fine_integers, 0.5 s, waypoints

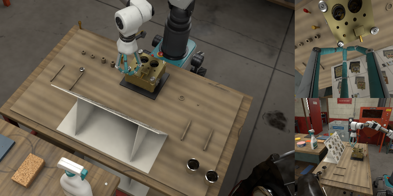R 694 65 131, 1 1 -100, 74 67 1, 6, tips 0 -8 195, 11 12 199, 3 2 194. Base. Camera 1451 534 1250, -51 -24 -83, -51 86 7
69356,6510,13053,12736,28655,170,567,0,-816,19463,1093,1160,19853,288,219,19353,0,0,0

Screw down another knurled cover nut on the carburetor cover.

69281,5891,14737,12730,28727,87,5039,0,-3178,19917,2693,1560,19952,-2712,1619,19954,2,-8,-4
